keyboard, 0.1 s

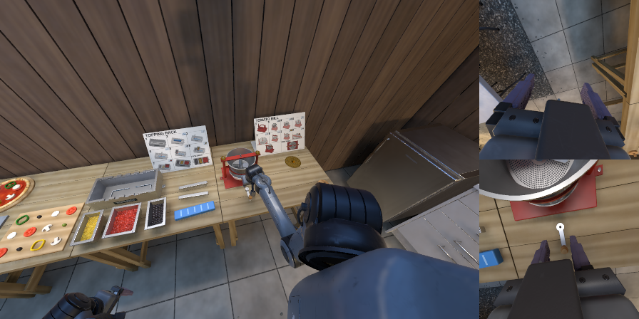R 54 826 542, -8 95 30, 97 0 24, 42. L -409 733 -22, 0 100 0, 28 0 96, 94. Base. Head -74 48. Camera 1748, 0 74 67, 100 0 0

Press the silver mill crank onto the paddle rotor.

R> a1 f16 w4
